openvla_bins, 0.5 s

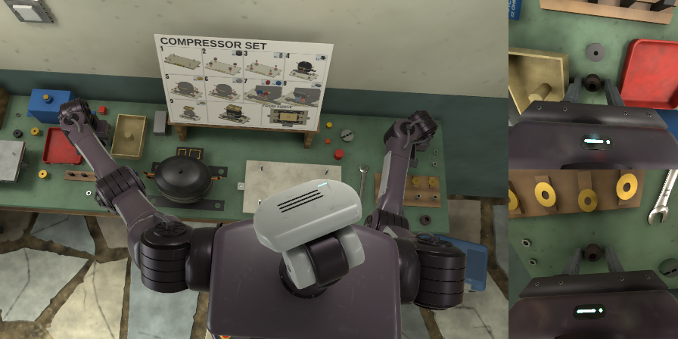R 456 -53 1417, -1 32 95, -100 -5 1, 44. L -493 -89 1427, 0 32 95, -100 -5 2, 44. Base. Camera 1339, 0 -32 -95

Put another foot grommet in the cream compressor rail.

127 128 128 128 128 128 85 128 128 128 129 128 128 84 128 128 128
